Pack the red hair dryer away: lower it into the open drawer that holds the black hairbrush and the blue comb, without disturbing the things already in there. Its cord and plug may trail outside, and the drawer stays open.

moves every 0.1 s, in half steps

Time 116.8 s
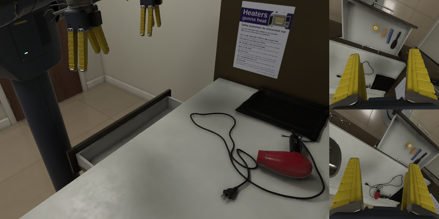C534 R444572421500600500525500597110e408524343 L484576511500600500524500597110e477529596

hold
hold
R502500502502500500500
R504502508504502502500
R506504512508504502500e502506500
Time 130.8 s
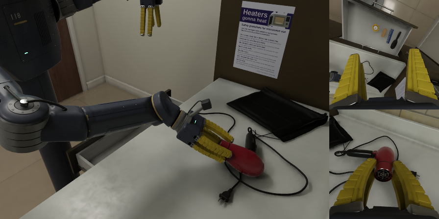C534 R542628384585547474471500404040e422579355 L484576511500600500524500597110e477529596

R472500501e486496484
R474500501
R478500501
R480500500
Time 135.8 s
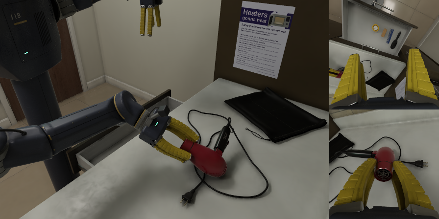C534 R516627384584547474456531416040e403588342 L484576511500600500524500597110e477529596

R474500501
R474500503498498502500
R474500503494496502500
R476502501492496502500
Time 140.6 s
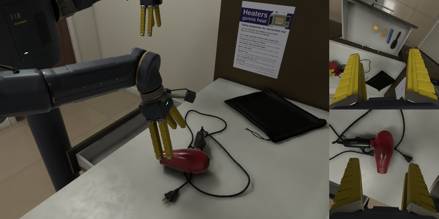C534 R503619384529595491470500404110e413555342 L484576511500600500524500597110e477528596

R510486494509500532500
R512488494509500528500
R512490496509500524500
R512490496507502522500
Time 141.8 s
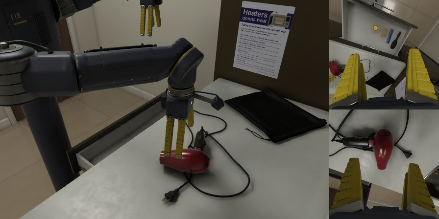C534 R508615382500600500470500405110e426550355 L484576511500600500524500597110e477529596

R500508502
R500512500500496498500
R498516500498496496496
R498520500498494496500
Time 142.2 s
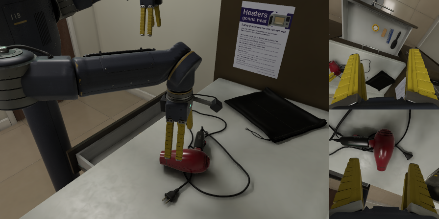C534 R508618382502600500473500404110e425552354 L484576511500600500524500597110e477529596

R498524502498494496494
R498528502500494494504
R498530502500492494505
R498532502500492496500e494516494
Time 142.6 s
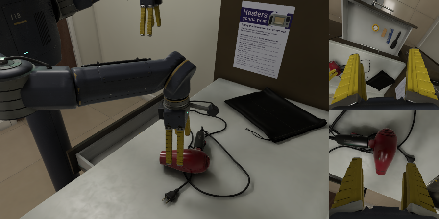C534 R507624383505600499478500402101e424556353 L484576511500600500524500597110e477529596

R498534502498494496508
R500534500
R500534500
R500534500
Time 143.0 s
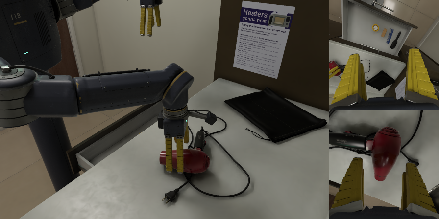C534 R507632383507600498480500402100e424560353 L484576511500600500524500597110e477529596

R500534500500500500496
R502530500
R502526500
R500518500
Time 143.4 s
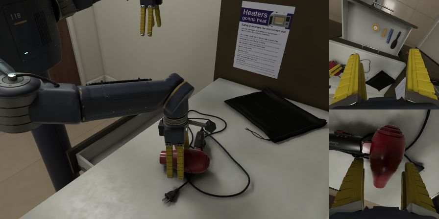C534 R508638383506600499480500402096e424564354 L484576511500600500524500597110e477529596

R500514500
hold
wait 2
R500500500500500500460
R500500500500500500460
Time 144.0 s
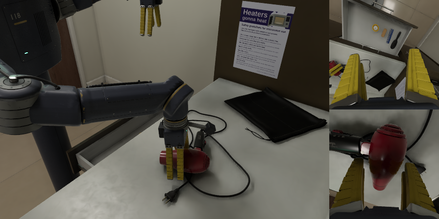C534 R508640383507600498480500402096e424565354 L484576511500600500524500597110e477529596

R500500500500500500460
hold
R500500500500500500460
R500500500500500500460
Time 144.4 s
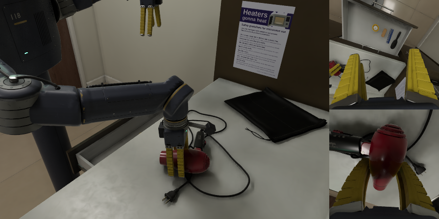C534 R508640383507600498480500402065e424565354 L484576511500600500524500597110e477529596

R500500500500500500490
R500500500500500500490
R500498500500500500490
hold
hold
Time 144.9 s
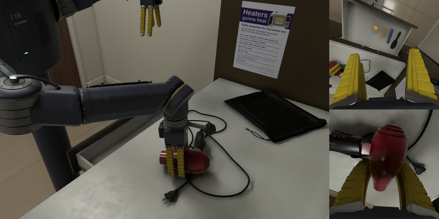C534 R508640383507600498480500402063e424566354 L484576511500600500524500597110e477529596

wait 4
R500492500
R500486500
R498478500502500500500
R498472502
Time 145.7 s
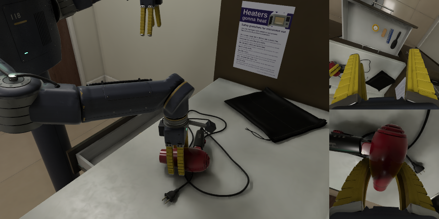C534 R507637383506600499480500402063e424564354 L484576511500600500524500597110e477529596

R498464502500502502500
R496462506
R492462508502504502500
R488464508502506502500
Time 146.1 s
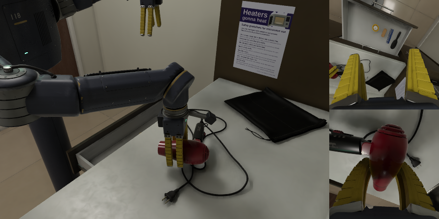C534 R506630384505600499478500402063e424559353 L484576511500600500524500597110e477529596

R486468508502506502500
R484472512502506502500
R482476514500508502500
R480480516500508504500
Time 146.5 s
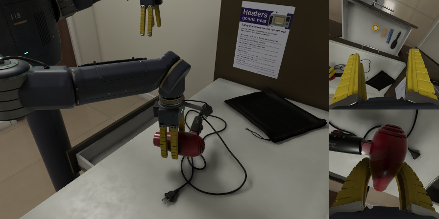C534 R503624386503600499473500404063e423555352 L484576511500600500524500597110e477529596

R478484517502508504500e496476496
R478486517502510502500
R478492517502508502500
R482494512502506502500
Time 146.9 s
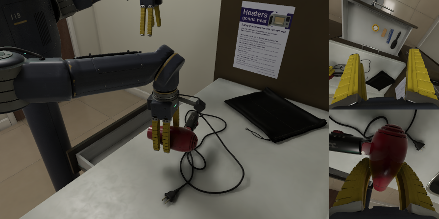C534 R498622390501600500467500406063e422551351 L484576511500600500524500597110e477529596

R486496510500506500500
R490496508500506500500
R494498506
hold
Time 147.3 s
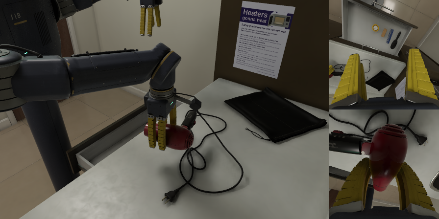C534 R496621392500600500463500407063e421550350 L484576511500600500524500597110e477529596

hold
hold
R494496508
R486496514
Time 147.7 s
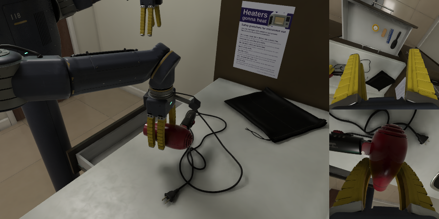C534 R495621393500600500463500407063e421550350 L484576511500600500524500597110e477529596

R480496520
R477498525
R473496529500502500500
R469496535502504500500
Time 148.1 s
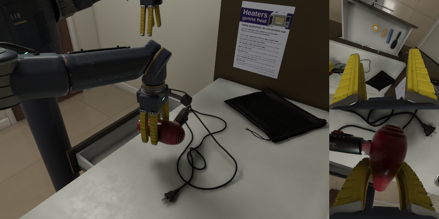C534 R489621399500600500462500407063e420549349 L484576511500600500524500597110e477529596

R467494539502506498500
R463496539500506500500
R459496543500508500500
R457496549502510500500
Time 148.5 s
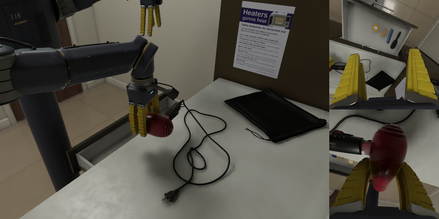C534 R481621408501600500457500410063e420546349 L484576511500600500524500597110e477529596

R455494551502512500500
R453494551500514502500
R453496551500518502500
R455498551502520500500
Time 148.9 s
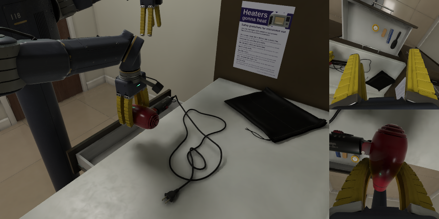C534 R471620419500600500446500416063e421543350 L484576511500600500524500597110e477529596

R455498547502520500500
R457498545500520500500
R457500545500522500500
R461500547502524498500
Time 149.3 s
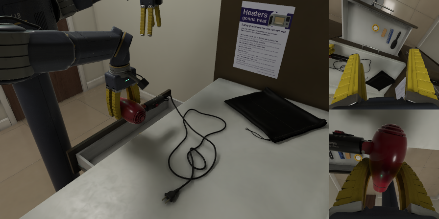C534 R461621429499600499432499426063e424539354 L484576511500600500524500597110e477529596

R461500543502524498500
R463502541502524498500
R465504539502526496500
R465506537502526498500
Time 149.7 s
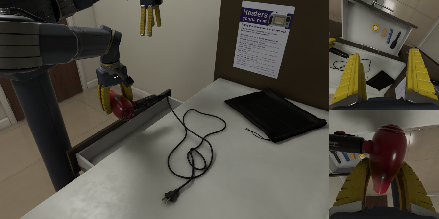C534 R453622437501600500419501441063e427536359 L484576511500600500524500597110e477529596

R467510535500524502500
R469514535500524502500
R469516533500524502500
R471516533500524500500
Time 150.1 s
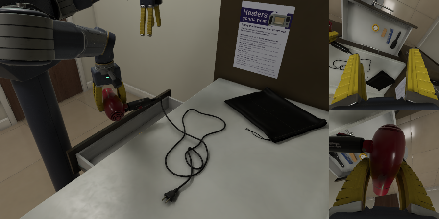C534 R446625445500600500410500457063e432535365 L484576511500600500524500597110e477529596

R475518531500524500500
R475522529500522500500
R477524525500520500500
R479526525500520500500
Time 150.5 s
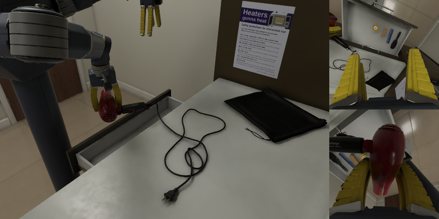C534 R441631451500600500404500473063e436537371 L484576511500600500524500597110e477529596

R479528523500518500500
R481532522500516500500
R482536520500512500500
R484540518500512502500
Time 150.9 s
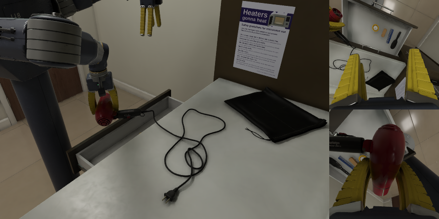C534 R437639456500600500401500484063e440542377 L484576511500600500524500597110e477529596

R486542516500512500500
R488546514500510500500
R488550510
R490556510500502502500
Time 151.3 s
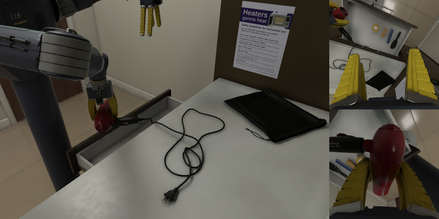C534 R434649458500600500401500490063e443551381 L484576511500600500524500597110e477529596

R492558508
R494554506
R494552502
R496550500
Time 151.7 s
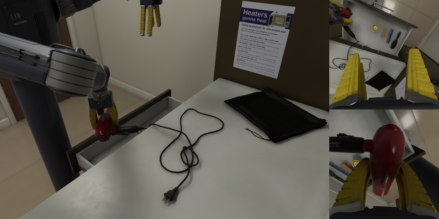C534 R433662460500600500400500491063e443563383 L484576511500600500524500597110e477529596

R498546500
R500542500e494544500
R500538500
R500534500
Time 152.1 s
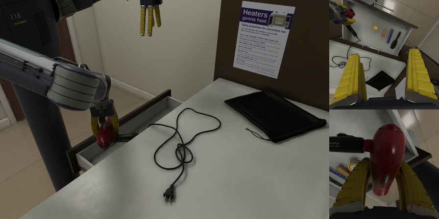C534 R433671459500600500400500490063e442572383 L484576511500600500524500597110e477529596

R500528498
R500522498
hold
hold
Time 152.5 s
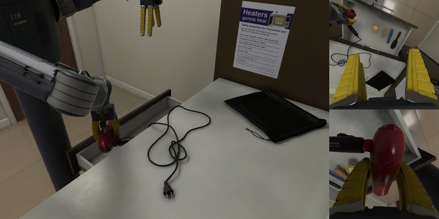C534 R433675459500600501400500491063e441577383 L484576511500600500524500597110e477529596

R500498500
hold
hold
R500498500498502500500
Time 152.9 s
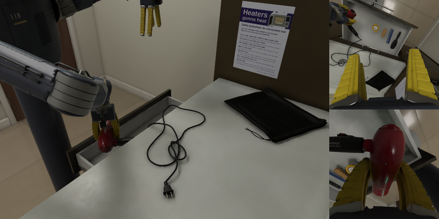C534 R433675459500600500400500491063e441577383 L484576511500600500524500597110e477529596

hold
hold
hold
hold
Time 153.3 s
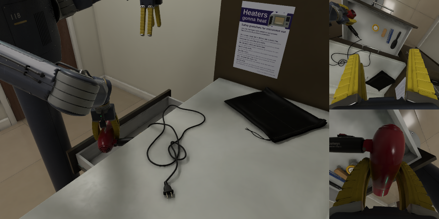C534 R433675459500600500400500491063e441576383 L484576511500600500524500597110e477529596

R500504500
R500508500
R500512500
R500516498498500500500
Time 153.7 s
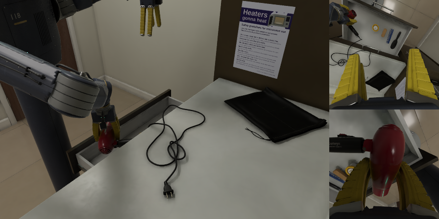C534 R433678459500600500400500491063e441578383 L484576511500600500524500597110e477529596

R502522498496500500500
R506526498494500498500
R508528496492500498500
R508530492492502500500
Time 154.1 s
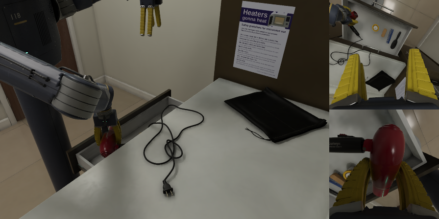C534 R434684458501600495400500492063e441581386 L484576511500600500524500597110e477529596

R508532492492502500500
R510532492490502498500
R510532494488502498500
R508534492490502500500
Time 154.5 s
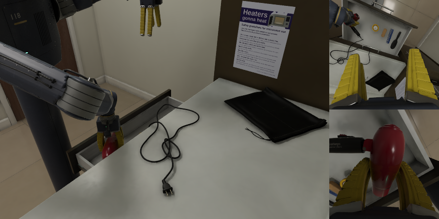C534 R436692457500599488400500493063e442585391 L484576511500600500524500597110e477529596

R508532494492500498500e490538508
R508532496492500498500e480550498
R506534496
R504534498496500500500
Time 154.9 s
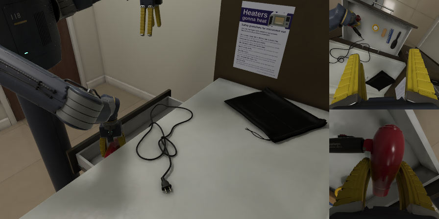C534 R438699455501599483400500493063e439594392 L484576511500600500524500597110e477529596

R502530498
R500526500
R498522500
R498518500
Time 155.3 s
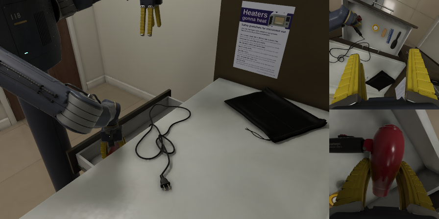C534 R438705455501598483400500493063e437599394 L484576511500600500524500597110e477529596

R500514500
R500510500
R500506500
hold
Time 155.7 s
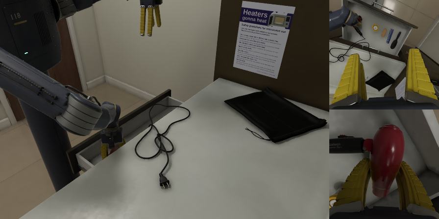C534 R438707455501598483400500493063e436601394 L484576511500600500524500597110e477529596

hold
hold
hold
hold
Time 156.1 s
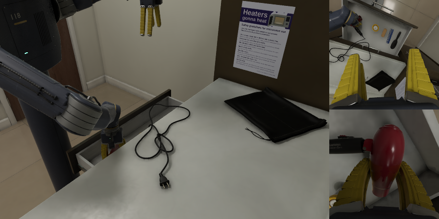C534 R438707455501598483400500493063e436601394 L484576511500600500524500597110e477529596

R500502500e490514494
R500504500e484524490
R498506500
R500506502e488516496
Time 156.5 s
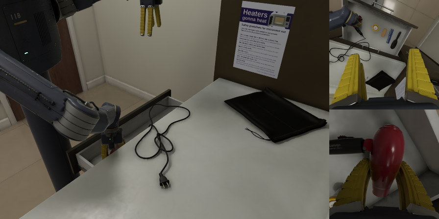C534 R438708455501598483400500493063e434604393 L484576511500600500524500597110e477529596

R500506502
R500506500
R500506500
R500506500
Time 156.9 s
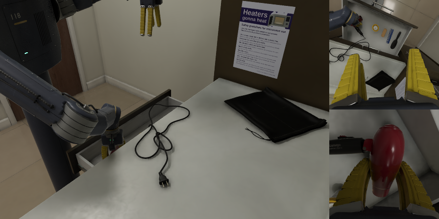C534 R438710456501598483400500493063e432607393 L484576511500600500524500597110e477529596

R500504500
R500504500
R500506500
R500506500
